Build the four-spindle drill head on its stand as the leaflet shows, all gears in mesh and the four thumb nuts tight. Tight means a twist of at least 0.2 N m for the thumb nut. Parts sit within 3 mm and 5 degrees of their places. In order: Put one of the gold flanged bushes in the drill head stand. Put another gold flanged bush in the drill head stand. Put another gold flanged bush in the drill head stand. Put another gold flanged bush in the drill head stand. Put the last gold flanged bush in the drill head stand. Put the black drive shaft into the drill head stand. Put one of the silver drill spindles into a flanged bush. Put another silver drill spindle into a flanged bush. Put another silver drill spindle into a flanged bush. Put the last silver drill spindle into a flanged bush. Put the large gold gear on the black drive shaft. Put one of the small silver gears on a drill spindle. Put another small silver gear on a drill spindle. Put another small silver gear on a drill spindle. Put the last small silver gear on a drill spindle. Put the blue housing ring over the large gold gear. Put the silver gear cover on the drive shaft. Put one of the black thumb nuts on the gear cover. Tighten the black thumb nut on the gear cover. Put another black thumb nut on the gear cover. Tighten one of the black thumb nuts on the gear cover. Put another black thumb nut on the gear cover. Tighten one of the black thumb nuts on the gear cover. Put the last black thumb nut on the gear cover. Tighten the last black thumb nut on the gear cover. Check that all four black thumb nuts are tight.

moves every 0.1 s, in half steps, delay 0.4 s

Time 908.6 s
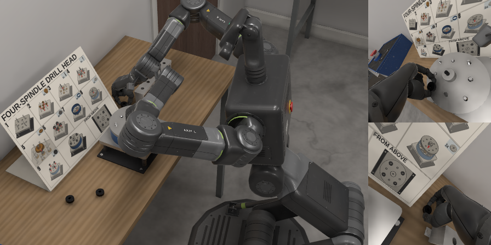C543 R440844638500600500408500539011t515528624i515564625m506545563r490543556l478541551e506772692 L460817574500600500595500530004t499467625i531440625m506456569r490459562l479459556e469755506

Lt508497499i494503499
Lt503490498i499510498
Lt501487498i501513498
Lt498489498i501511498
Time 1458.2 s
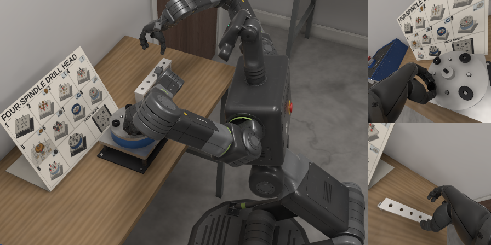C543 R468805671500600498416501554060t514509624i524584626m506584625r490540566l479540559e542774715 L460817574500600500598500519018t515470624i524437625m506437625r490460564l479461558e481739505

hold
Lr500499497l500500498
hold
L500498497500506500500
L500498497500514500500m500516493r499499499l500499499
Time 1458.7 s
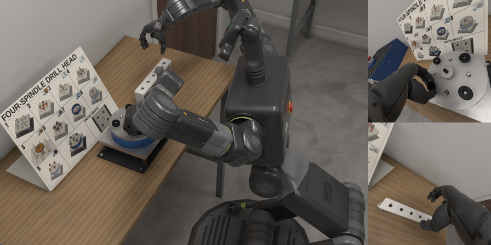C543 R468805671500600498416501554060t514509624i524584626m506584625r490540566l479540559e542774715 L460817574500600500598500519018t515470624i523437625m506438624r490460560l479460554e481739505

L500498497500520500500
L502500499500520500500
Lr500499499l500499499
L502498499501506502500
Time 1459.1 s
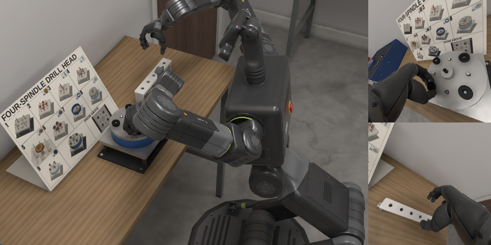C543 R468805671500600498416501554060t514509624i524584626m506584625r490540566l479540559e542774715 L460817574500600500599500517018t515470624i523437625m506438624r491459558l479460553e481739505

hold
hold
Lt500462482r500499499
hold
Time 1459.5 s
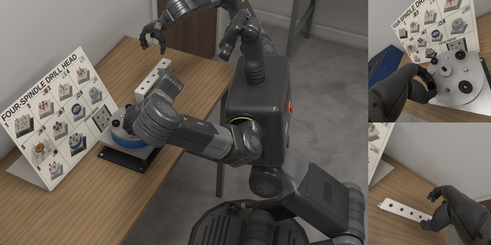C543 R468805671500600498416501554060t514509624i524584626m506584625r490540566l479540559e542774715 L460818574500600500600500507018t518470624i523437625m506438624r490458557l478459551e481741501

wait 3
L502500499500508500500
L502498499500516500500t499462482
L502498499500520500500
L502500499500520500500
hold
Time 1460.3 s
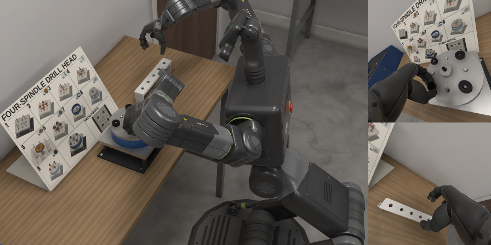C543 R468805671500600498416501554060t514509624i524584626m506584625r490540566l479540559e542774715 L460817574500600500600500506018t518470624i523437625m506438624r490457556l478458551e481741501

L503500500500506500500t496462482m499514494
hold
hold
hold
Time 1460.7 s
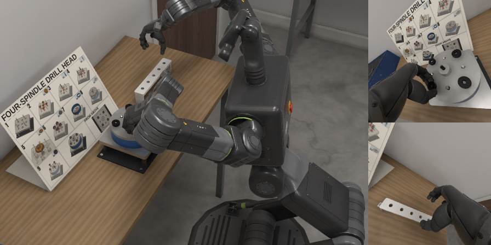C543 R468805671500600498416501554060t514509624i524584626m506584625r490540566l479540559e542774715 L460818574500600500600500494018t519470624i523436625m506439624r490457556l478458551e481743497

hold
Lt495463482m501514493
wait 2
L502500499500510500500e505500493
L500500500500518500500t494463482
L502498499500520500500
L500498500501520502500
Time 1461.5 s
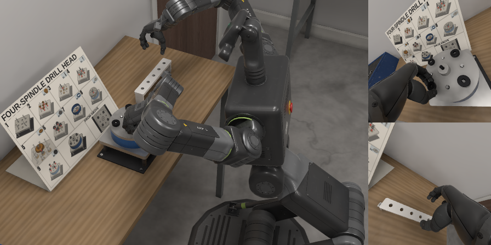C543 R468805671500600498416501554060t514509624i524584626m506584625r490540566l479540559e542774715 L460818574500600500600500492017t518470624i522436625m505439624r490457556l478458551e481743496

L501498502500514500500
hold
Lt517476489i498521492m500513494
Lt514486494
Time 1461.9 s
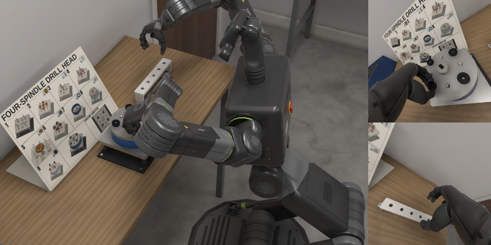C543 R468805671500600498416501554060t514509624i524584626m506584625r490540566l479540559e542774715 L460818574500600500599500484016t511469624i523436626m505440624r490457556l478458551e482744494

Li497518493
Lt513484492i495519492m499515493
Lt513484492i496520492
Li498521492
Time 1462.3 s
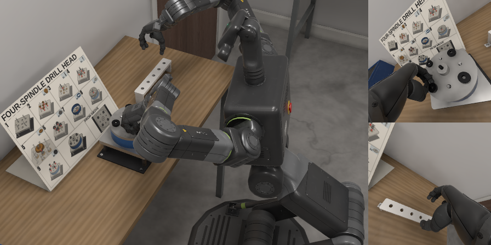C543 R468805671500600498416501554060t514509624i524584626m506584625r490540566l479540559e542774715 L458818574500600500598500479000t504447615i523441624m506443622r490457556l478458551e482745492

Lt513483491m498516492
L504498502500500500500i494521491
Lt513482490m499517492
L507498499i493519492
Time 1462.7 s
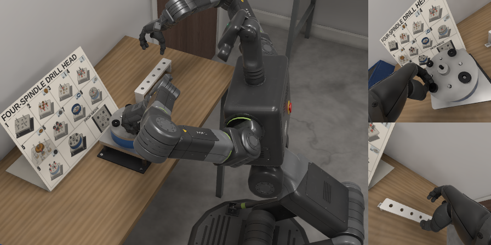C543 R468805671500600498416501554060t514509624i524584626m506584625r490540566l479540559e543774715 L458817574500600500598500479000t505446616i522441625m507444623r490457556l478458551e482745492

Lt514480489i491515493m503517491
Lt513480489i491516493m498519490
Li493519491
Li500521491
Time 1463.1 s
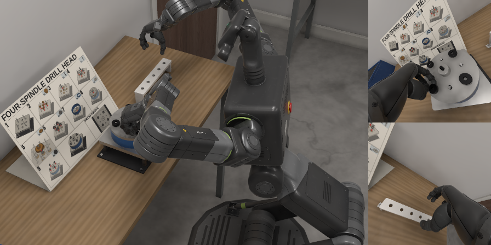C543 R468805671500600498416501554060t514509624i524584626m506584625r490540566l479540559e543774715 L457817574499600500598501479000t504447617i528447624m502444624r490457556l478458551e482745492

hold
Lt512481489i497519491m500519490
Lt510494497i500511495m500510494r500501502l500501501
Lt506516504i502491500m501495498r500501503l501502505
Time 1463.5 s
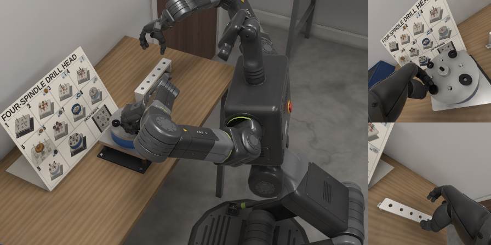C543 R468805671500600498416501554060t514509624i524584626m506584625r490540566l479540559e543774715 L457817574499600500598501479000t506446617i520445625m505443625r490457556l478458551e482745492

Lt504530506i500486500m501485499r500501506l500501505
Lt503534507i501483500m501486500r500501505l500501504
Lt504539508i500487500
Lt507541507i500494500r500500502l500500502
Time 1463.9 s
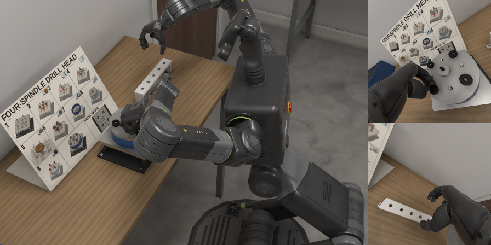C543 R468805671500600498416501554060t514509624i524584626m506584625r490540566l479540559e543774715 L457817574499600500598501479000t507446618i524446625m505443625r490458556l478459551e482745492

Lt509544507r500500502
Lt512546506l500500502
Lt517539502r500500502
Lt505498500r500501502l501501502
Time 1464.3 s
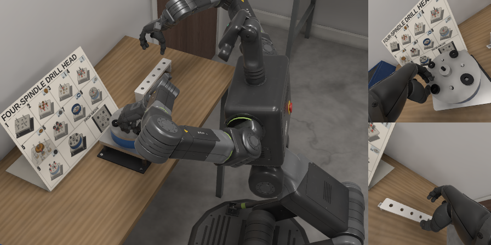C543 R468805671500600498416501554060t514509624i524584626m506584625r490540566l479540559e542774715 L457816573498600500598502479011t507455617i524429625m506428625r490459562l478460556e483745491

Lt498482501
Lt495479501
Lt497487500
Lt498494500
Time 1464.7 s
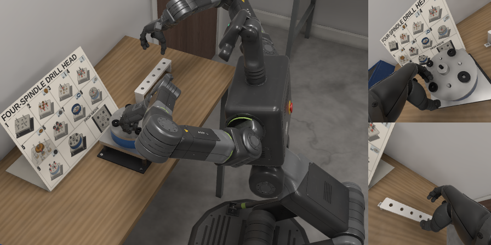C543 R469805671500600498416501554060t514509624i524584626m506584625r490540566l479540559e543774715 L459817574500600500598500478058t518500624i524427625m507428625r490459564l478460558e482745492

hold
hold
hold
hold
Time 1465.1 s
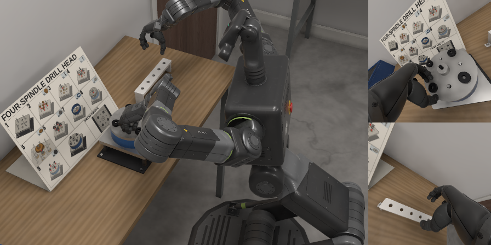C543 R468805671500600498416501554060t514509624i524584626m506584625r490540566l479540559e542774715 L458817574500600500598500479040t516482624i524427625m507428625r490460566l479461560e482745492

hold
L508500501
L515500503
L513500502502496499500
L506500500502490499500
L502498499500480500500
L502498499500474500500
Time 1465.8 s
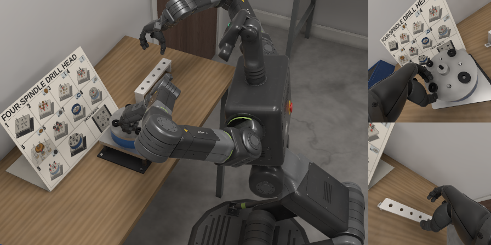C543 R468805671500600498416501554060t514509624i524584626m506584625r490540566l479540559e542774715 L459817574500600500598500479037t515479625i524427625m507428625r490460566l479461560e482745492

L502496499500472500500
L502496499500472500500
L502498499500474500500
L502500499500480500500
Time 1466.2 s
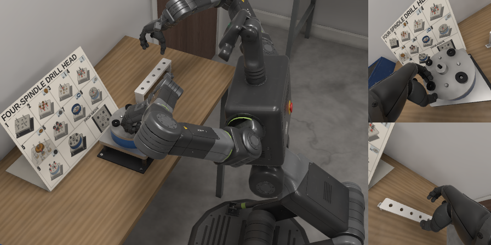C543 R468805671500600498416501554060t514509624i524584626m506584625r490540566l479540559e542774715 L460818574500600500599500486037t515479625i524427625m507428625r490460566l479461560e482744495

L502500499500488500500e502488517
hold
hold
hold
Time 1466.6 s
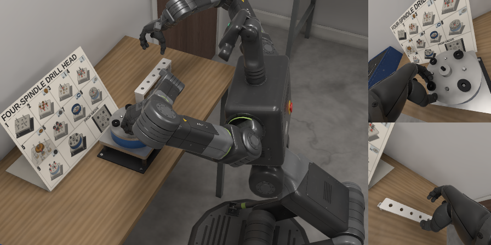C543 R468805671500600498416501554060t514509624i524584626m506584625r490540566l479540559e542774715 L460817574500600500600500506037t515479625i524427625m507428625r490460566l479461560e481741501

hold
hold
hold
hold
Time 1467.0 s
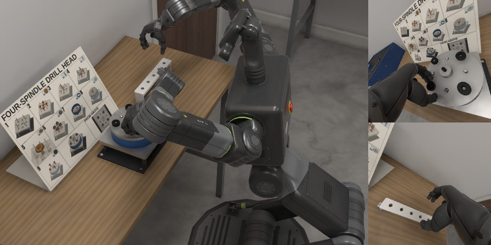C543 R468805671500600498416501554060t514509624i524584626m506584625r490540566l479540559e542774715 L460818574500600500599500511037t515479625i524427625m507428625r490460566l479461560e481740503

hold
L499498496
hold
L499498496
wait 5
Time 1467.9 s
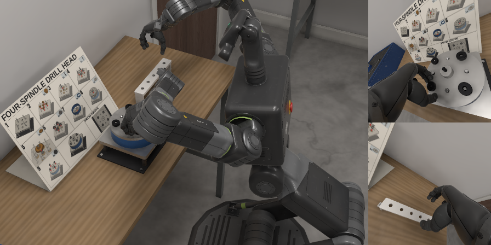C543 R468805671500600498416501554060t514509624i524584626m506584625r490540566l479540559e542774715 L460818574500600500599500511037t515479625i524427625m507428625r490460566l479461560e481740503

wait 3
Lt500495500i500505500m500504501
hold
Lt500495500i500505500m500505500
Lt500495500i500505500m500506500
Lt500495500i500505500m500506500
Lt500495500i500505500m500506500
Lt500500499i500503500m500501500
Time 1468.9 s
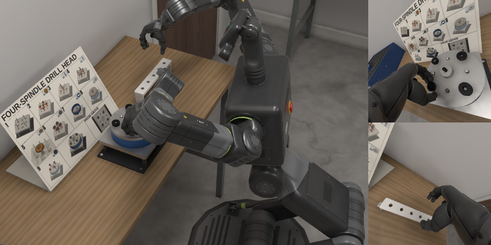C543 R468805671500600498416501554060t514509624i524584626m506584625r490540566l479540559e542774715 L460818574500600500599500511030t515475625i524431625m507431626r490460566l479461560e481740503

L502498499t501486496i499506498m499507497r500500499l500500499
Lt503472489i498513495m499513493r500500497l500500497
Lt505461482i497518492m499519490l501500497
Li497518493m499518491r500500497
Lt504463483i497518493r500500497l501499497
hold
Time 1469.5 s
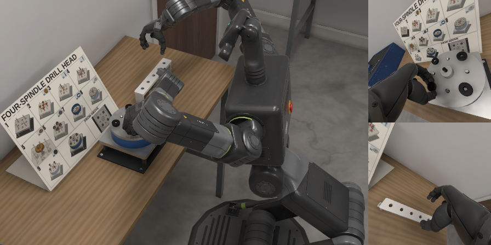C543 R468805671500600498416501554060t514509624i524584626m506584625r490540566l479540559e542774715 L460818574500600500599500511021t515472624i524436626m506436626r490460566l479461560e481740503

Lr500500497l500500498
Lr500500497l500500498
hold
hold
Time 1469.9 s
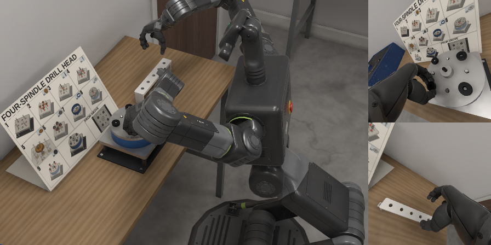C543 R468805671500600498416501554060t514509624i524584626m506584625r490540566l479540559e542774715 L460818574500600500599500511017t515470624i524437625m505438625r490460562l480461556e481740503

L500496497500508500500r499499498l500499498
L500498497500516500500
L500498497500520500500
L502498499500518500500m500516492r500498499l500499499
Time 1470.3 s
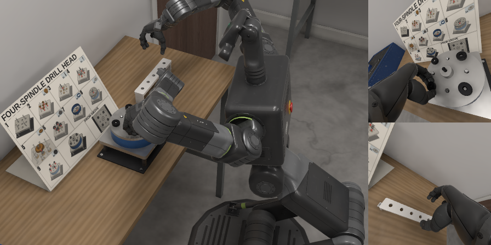C543 R468805671500600498416501554060t514509624i524584626m506584625r490540566l479540559e542774715 L460818574500600500599500511017t515470624i524437625m505438625r491460558l479460553e481740503

L502498499501512502500
hold
hold
Lt500463483i497519493r500499500
